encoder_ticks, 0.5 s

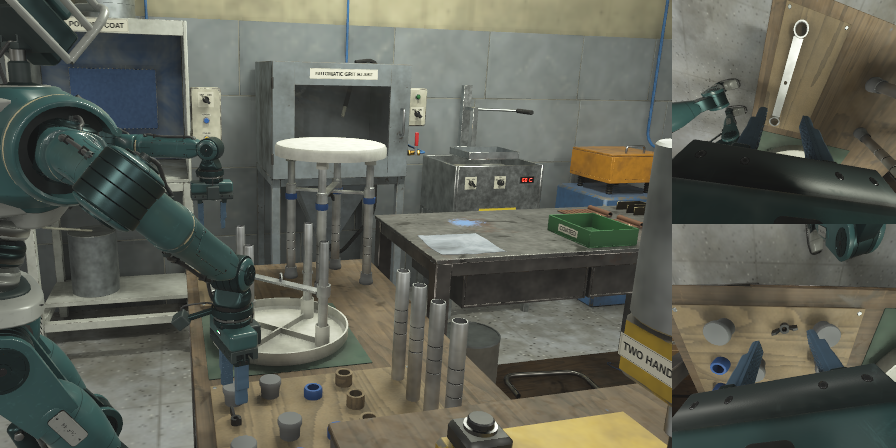R joints 76 95 -118 122 -114 55 -138, 245 -417 73, 0 0 -100, 12 99 0, 62. L joints 72 43 -77 88 77 -90 -65, 509 230 185, -1 0 -100, 95 -32 0, 46. Torso joints 403. Base. Camera -176 -1268 607, 58 78 -25, 81 -59 2
2910,3129,706,3439,746,2670,476,62,2864,2533,1176,3051,2923,1019,1313,46,403,0,0,2048

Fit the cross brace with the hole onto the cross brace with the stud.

2910,3129,706,3439,746,2670,476,62,2752,2502,1142,2951,2846,1157,1233,46,403,0,0,2048
